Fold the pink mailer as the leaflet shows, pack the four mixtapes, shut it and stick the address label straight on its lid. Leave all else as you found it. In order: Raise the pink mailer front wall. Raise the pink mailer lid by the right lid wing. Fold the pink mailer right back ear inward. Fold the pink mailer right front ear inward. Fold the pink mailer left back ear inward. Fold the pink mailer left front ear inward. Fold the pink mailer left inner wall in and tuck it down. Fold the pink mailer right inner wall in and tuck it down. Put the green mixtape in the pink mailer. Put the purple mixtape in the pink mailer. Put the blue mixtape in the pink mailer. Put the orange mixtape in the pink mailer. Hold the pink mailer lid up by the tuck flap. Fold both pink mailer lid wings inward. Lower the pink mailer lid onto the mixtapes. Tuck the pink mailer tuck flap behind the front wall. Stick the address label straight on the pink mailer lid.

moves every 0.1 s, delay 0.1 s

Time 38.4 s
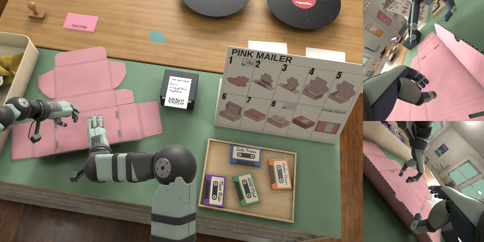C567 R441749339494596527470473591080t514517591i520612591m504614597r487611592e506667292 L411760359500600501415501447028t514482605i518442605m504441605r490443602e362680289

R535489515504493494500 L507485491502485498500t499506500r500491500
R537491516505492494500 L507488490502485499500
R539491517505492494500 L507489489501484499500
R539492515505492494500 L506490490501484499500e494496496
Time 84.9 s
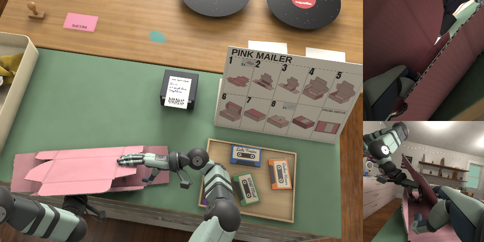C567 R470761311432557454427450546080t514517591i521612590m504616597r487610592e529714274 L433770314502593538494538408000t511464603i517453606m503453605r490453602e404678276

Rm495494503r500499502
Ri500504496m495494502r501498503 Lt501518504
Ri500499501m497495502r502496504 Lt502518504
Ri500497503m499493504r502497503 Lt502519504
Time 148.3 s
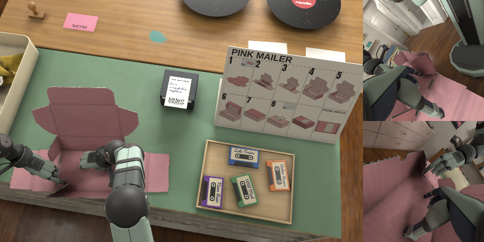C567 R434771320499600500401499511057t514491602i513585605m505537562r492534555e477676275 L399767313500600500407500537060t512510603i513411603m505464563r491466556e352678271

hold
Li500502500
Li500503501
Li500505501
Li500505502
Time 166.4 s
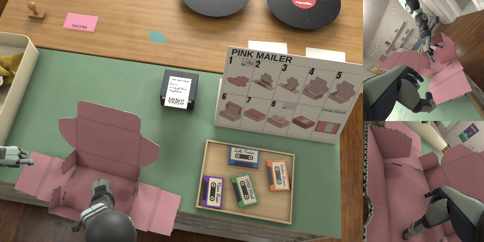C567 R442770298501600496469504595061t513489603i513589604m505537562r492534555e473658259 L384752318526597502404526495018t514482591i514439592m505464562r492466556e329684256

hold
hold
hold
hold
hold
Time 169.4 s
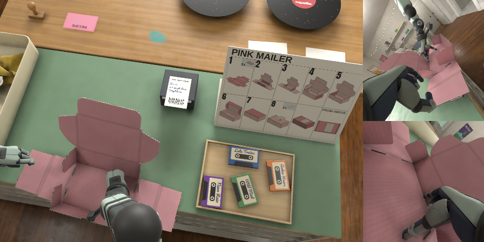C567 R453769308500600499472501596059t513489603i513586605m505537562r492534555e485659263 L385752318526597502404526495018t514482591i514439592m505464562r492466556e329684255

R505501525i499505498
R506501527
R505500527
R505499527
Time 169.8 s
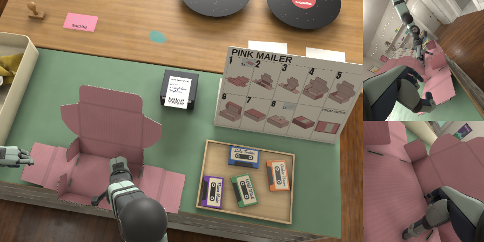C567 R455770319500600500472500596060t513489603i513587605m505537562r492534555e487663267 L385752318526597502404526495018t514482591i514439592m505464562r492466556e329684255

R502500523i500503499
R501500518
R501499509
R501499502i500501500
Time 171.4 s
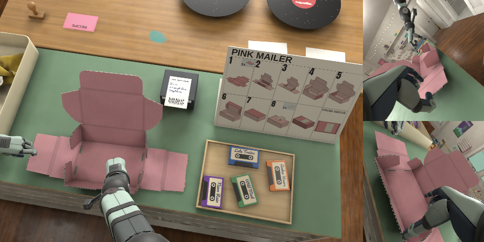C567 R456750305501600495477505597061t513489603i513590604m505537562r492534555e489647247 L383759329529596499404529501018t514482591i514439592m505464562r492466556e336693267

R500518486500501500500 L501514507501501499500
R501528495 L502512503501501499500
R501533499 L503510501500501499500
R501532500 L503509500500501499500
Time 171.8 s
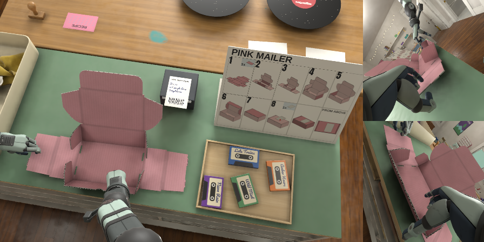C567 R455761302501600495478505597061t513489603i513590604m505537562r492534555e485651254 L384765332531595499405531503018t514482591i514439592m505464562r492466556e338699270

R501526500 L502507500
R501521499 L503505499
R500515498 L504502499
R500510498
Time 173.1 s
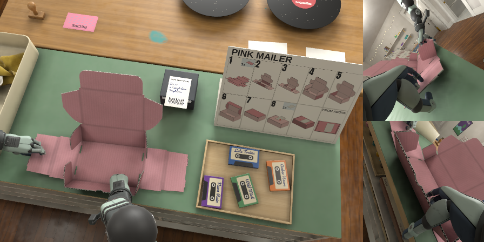C567 R455770303501600497478503597060t513489603i512588604m505536563r492534555e482658261 L387768332532595499405532503018t514482591i514439592m505464562r492466556e339700271

R502503505496500500500 L512498498
R502504506 L511497498500500499500
R502504507496500499500 L510493498
R503505508i501501500 L508488498500501501500
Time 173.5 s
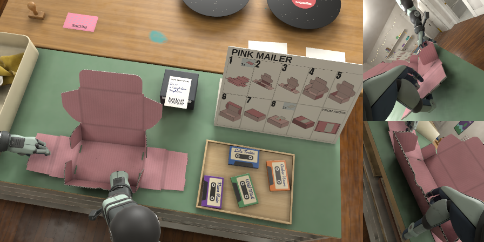C567 R455770305501600495477505597059t513489603i514585605m505536563r492534555e483658262 L391766331534594499406534503018t514482591i514439592m505464562r492466556e339700271

R503506510i500501500 L507484499500501502500
R504506507496500499500t500501500i500499500 L508481498500501503500
R503507504 L509480498500501503500
Ri499500500 L512480497500502503500t500501500
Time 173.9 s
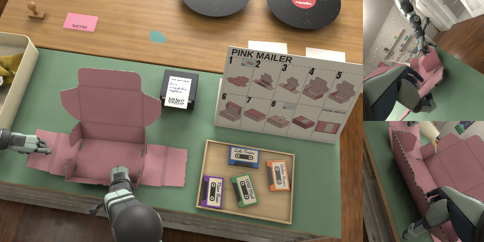C567 R455770308501600494477506597056t513490603i515582605m505536563r492534555e484659263 L394759330530595499405530505018t514482591i514439592m505464562r492466556e340693270

Ri498500500 L513482497500502503500
R503508500i498500500 L512485497500501503500
Ri498500500 L509489498500500503500
R503508499i498500500 L505493499
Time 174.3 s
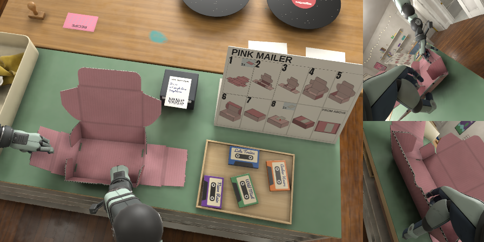C567 R455770309500600495477505597055t513490603i514580606m505536563r492534555e484659263 L398753329526596499404526507019t514483591i514439592m505464562r492466556e342688270

Ri498500500 Lt500499499
Ri498499500
Ri498499500
Rt500500499i498499500 L502500500
hold
Ri498499500 Lt500499500
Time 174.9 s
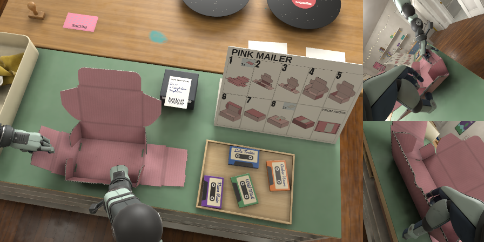C567 R455770309500600495477505597055t513490603i514579606m505536563r492534555e484659263 L399752328526597499404526507019t514483590i514439592m505464562r492466556e342687270

Rt501500500
Rt501502500
Rt500503501i497498500
Rt500504501
Rt500504501
Rt500502501
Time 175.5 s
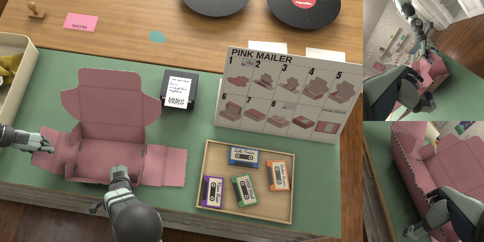C567 R455770309500600495476505597052t513493603i513579606m505536563r492534555e484659263 L399752328526597499404526507019t514483590i514439592m505464562r492466556e342687270

Rt500500499i498497501
Rt500499500 Lt499499500
hold
Rt502500500
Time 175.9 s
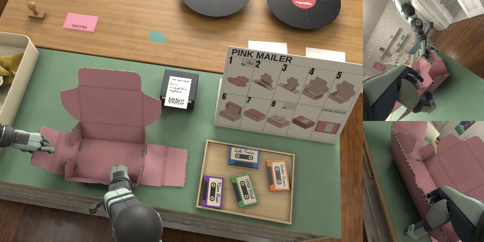C567 R455769309500600495476505597051t515494603i513579606m505536563r492534555e484659263 L399752328526597499404526507019t513482591i514439592m505464562r492466556e342687270

Rt500499500i499498500 Lt500499500
Rt499497500i499499500
Rt498496500i498500499
hold
Ri498501500
Ri498500500
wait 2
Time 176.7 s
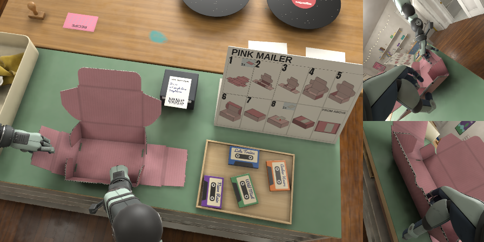C567 R455769309500600495476505597056t513489603i513580606m505536563r492534555e484659263 L399752328526597499404526507019t513482591i514439592m505464562r492466556e342687270

Lt501499500
Ri498500500
hold
Lt500499499
Ri498501500
Rt500505502i499497498 L504498500
Ri499495492 L508494500
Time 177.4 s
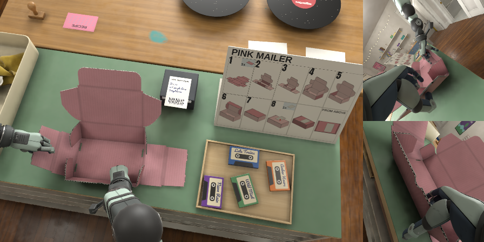C567 R455769309500600495476505597055t513490603i513580606m505536563r492534555e484659263 L399752328526597499404526507018t514482590i514439592m505464562r492466556e342687270

Rt500504501i499492488 L513490499500501501500
Rt500506501i499494500m500501499 L516488498
Rt500508502i500499508m500500498r500500498 L519486497500501502500
Rm500500497 L521486497
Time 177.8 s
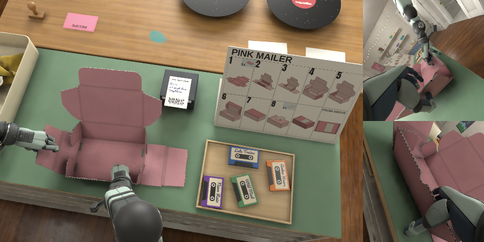C567 R455770309501600494477506597044t513497605i512571602m505537562r492534555e484659263 L405747328524597498403524508018t514482590i514439592m505464562r492466556e345684270

Rt500509500i501500500m500500497r500500497 L523488497t500500501
Rt500508499i501498496m500500497 L523492498500500502500
Rt500507499i501496496m500500497r500500498 L524494498e509497504
Rt500501499i501500499r500500498 L524495497
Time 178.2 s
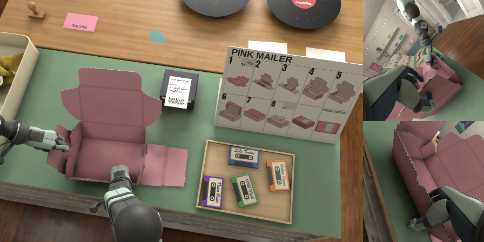C567 R456770309501600494477506597034t513507605i512571602m505536558r492534552e484659263 L414743327522597498403522508019t514483591i514439592m505464562r492466556e349681271

Rt500499500m500500498 L522496496500500501500
Rm500501498r500501498 L519497497
Rr500501499 L514498499500500501500t500499499
hold
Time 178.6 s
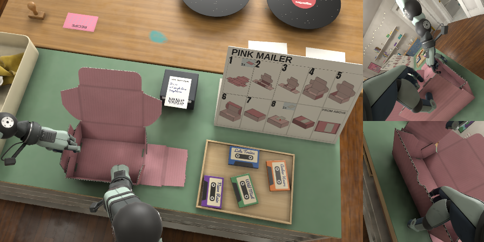C567 R456770309501600493477507597036t513506605i513572601m505537556r492535550e484659263 L422742326521598498403521508019t514483591i514439592m505464562r492466556e352680273

hold
Rm500500501
L501500499
R502505497496500499500r500500501
R502504498494500498500m500499502r500500502
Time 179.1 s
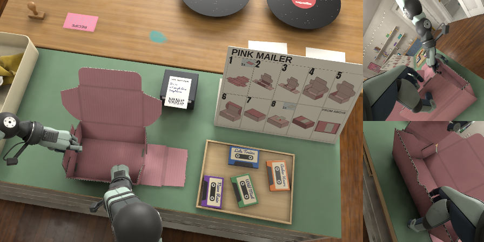C567 R456770309502600493478508597037t513505605i513572601m505537557r492535550e484659263 L422742326521598498403521508018t514482590i514439592m505464562r492466556e353680273

R502504499490500498500
R501503499487500497500
R501504498488500497500m500500501r500499501 L502500500
R501505497490500498500 L505500500500501500500
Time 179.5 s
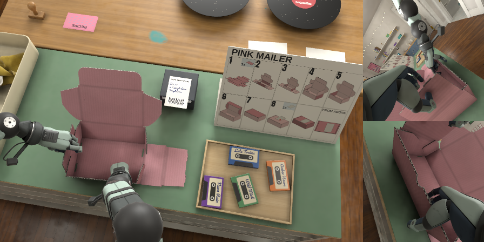C567 R456769310504598481478520596036t513505605i513571601m505536558r492535552e484659263 L422742326521598498403521508018t514482590i514439592m505464562r492466556e353680273

L510500499500502500500
R502506495495500499500t500502499i500499500 L517501498
Rt500503499i500498500 L519502497500501500500
Rt500504499i501496500 L518505497
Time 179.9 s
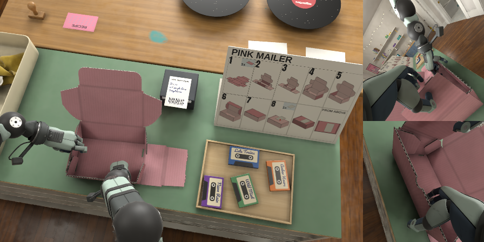C567 R455769310505597477479524595034t513507605i512571600m505537559r492534552e484659263 L428743326521598498403521510019t514482590i514439592m505464562r492466556e356681274

R502506495t500504499i501495500 L515508497
Rm500500499r500501499 L513509497
L509506497
L505503498
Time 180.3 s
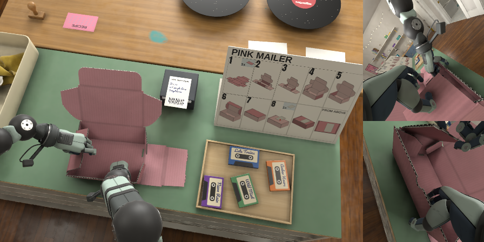C567 R455769310505597476479524595030t513510604i513569600m505537558r492535552e484659263 L432746325521598498403521510018t514482590i514439592m505464562r492466556e358682276

Lt499500501
hold
hold
L504504500
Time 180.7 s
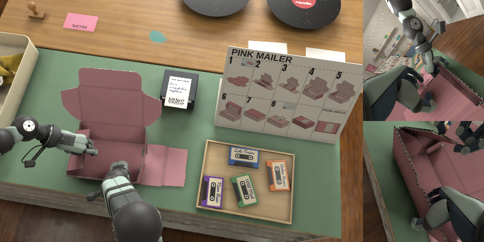C567 R455769310505597476479524595029t513511604i513569600m505537558r492535551e484660264 L433746325521598498403521510019t513483591i514439592m505464562r492466556e359682276

L507508501t500499500
L507512501
Rt500501500 L505512500
Rt500498500i500500501 L501513499500500499500
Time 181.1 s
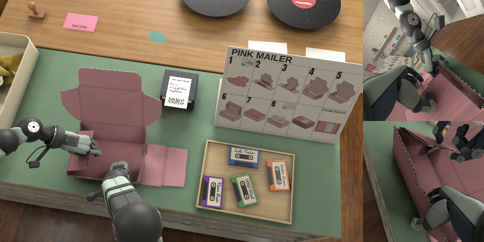C567 R455769310505597476479524595029t513511604i513569600m505537558r492535551e484660264 L435750325521598498403521510018t514482590i514439592m505464562r492466556e360684278

Rt500496500i500502501m500500501 L499514499
Rr500499501 L498512500500500499500t500501501
Rt500498500i500500501 L499508500t500504503
Rt500501500i500499501
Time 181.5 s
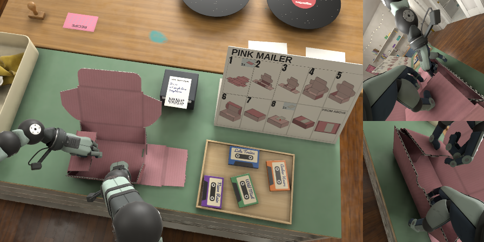C567 R456769309505597476479524595033t513508604i513570599m505537559r492534552e484660264 L435752325523597498403523511014t513478588i514439592m505464562r492466556e360686278

Rt500503500i500497501 Lt501507504
Rr500500499 Lt501508504
Rm500500499
L497503500t500509504
R502505497498500499500 L495502501t500510504
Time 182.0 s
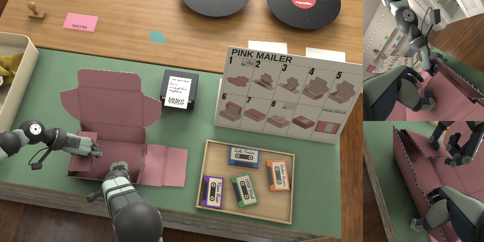C567 R455769309505597476478524595031t513509604i513569600m505537558r492534552e484660264 L435752325523597498403523511015t514479590i514439592m505464562r492466556e360686278

R502503496501500500500 L495502501
R502500494504500501500 L496502500t500508502
R502495492507500501500
R502489491508500502500t500502500i501498500r500501500
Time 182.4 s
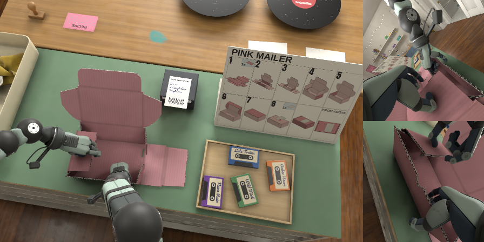C567 R456769308504598481478519596029t513510604i513567600m505537558r492534551e484658262 L434752326523597498403523511019t514483591i514439592m505464562r492466556e359685278

R501490493506500501500t500503500i500497500
Rt500504499i500497499
Rt499489497i499508496m500500505r500499504 Lt500504501
Rt500490495i500507494
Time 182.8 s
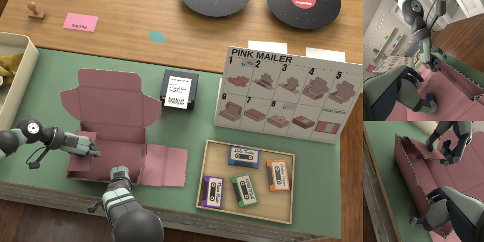C567 R456767307503599488478512597025t513513603i513565600m505537558r492535551e484656260 L434752326523597498403523511021t514485591i514439592m505464562r492466556e359685278

Rt500491494 Lt500503501
Rt500500493m500500501
R500498500t500505497i500497500 Lt500502501
R500489500t500501498i500501500
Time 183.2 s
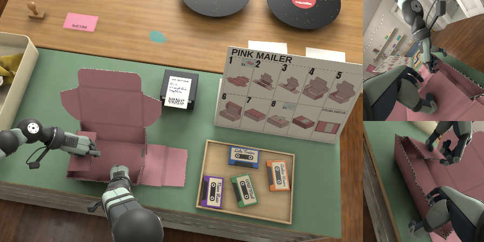C567 R456767307503599488478512597037t513505596i513572594m505536563r492534555e484656260 L434752326523597498403523511020t514484591i514439592m505464562r492466556e359685278

R500477499t500501498i500501500
R500466498 Lt500502501
R499461499 Lt500501500
R499468500500498501500
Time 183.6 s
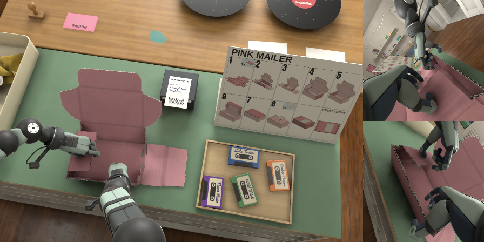C567 R456756307503599488478512597035t513507594i513572594m505536563r492534555e487649251 L433752326523597498403523511020t514484590i514439592m505464562r492466556e359685278

R501477502500496501500 Lt501502500
R504487504501492501500
R507493506502488501500
R509496508503485502500
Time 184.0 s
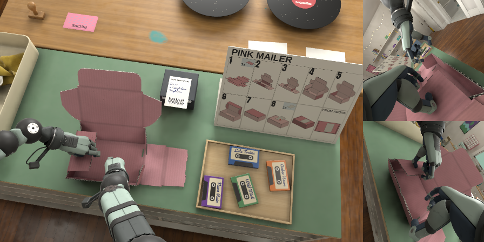C567 R457747308503599489470511595035t513507594i513572594m505536563r492534555e493647247 L433752326523597498403523511020t514484590i514439592m505464562r492466556e359686278

R511496510503484502500
R512497512503484502500
R513498514502485501500
R514498515502485501500
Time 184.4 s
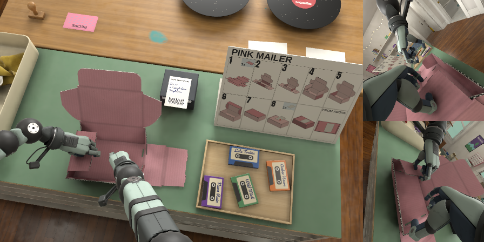C567 R461746313502600494448506585035t513507594i513572594m505536563r492534555e503650250 L433752326523597498403523511020t514484590i514439592m505464562r492466556e359686278

R514498515503485502500 Lt500502501
R512498515503485502500
R511499515503484502500 Lt500502500
R509500514502485501500 Lt500502500
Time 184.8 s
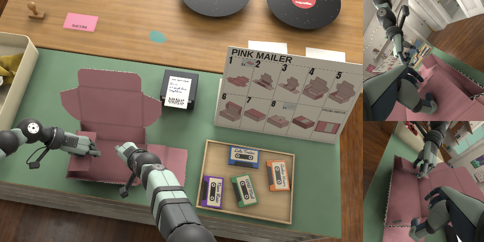C567 R467745320501600498431502572035t513507594i513572594m505536563r492534555e510655254 L434752326522597498403523511021t514484590i514439592m505464562r492466556e359686278

R508500514501485501500
R508501513500484500500 Lt501502501
R507501512500484500500
R506501513500485500500 Lt502503501
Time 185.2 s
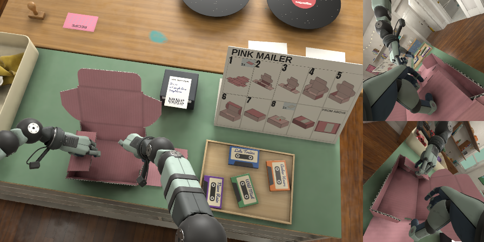C567 R470746326500600499416500554035t513507594i513572594m505536563r492534555e513660259 L434752326523597498403523511021t514485590i514439592m505464562r492466556e359686278

R506502513501485500500
R505502514500485500500 Lt501503500
R505502514500485500500
R504502511500487500500 Lt502503500
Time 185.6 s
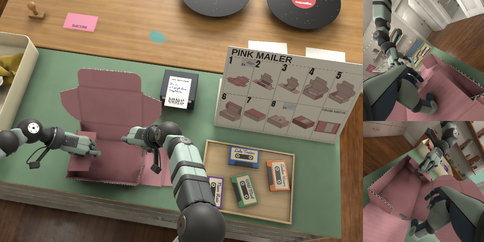C567 R473746332500600499406500533035t513507594i513572594m505536563r492534555e513667266 L434752326523597498403523511021t514485590i514439592m505464562r492466556e359685278

R504502507500490500500
R502501503500494500500 Lt503503501
L498502498
Lt503503500
